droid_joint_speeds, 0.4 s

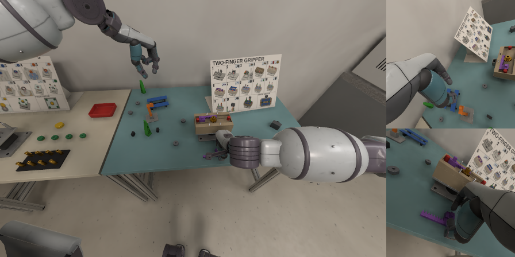R joints 100 46 -103 137 25 -80 90, 531 -51 16, 5 1 -100, 98 18 5, 13, tips 24 35 133, 26 82 135, 9 55 93. L joints 127 70 -89 116 85 -64 23, 678 286 299, 0 0 -100, -90 44 0, 14, tips 21 -34 153, 23 -82 154, 8 -55 93. Torso joints 458. Base. Head 11 51. Camera 202 14 560, 62 12 -77, 18 -98 0

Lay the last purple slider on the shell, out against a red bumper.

[0.00, 0.00, 0.00, 0.00, 0.00, 0.00, 0.00, 0.93, 0.000, 0.011, -0.001, 0.000, -0.013, 0.000, 0.000, 0.000, 0.000, 0.00, 0.00, 0.00, 0.00, 0.00, 0.00, 0.00, 0.89, 0.000, 0.000, 0.000, 0.000, 0.000, 0.000, 0.000, 0.000, 0.000, 0.000, 0.000, 0.000, 0.000, 0.00, 0.00]
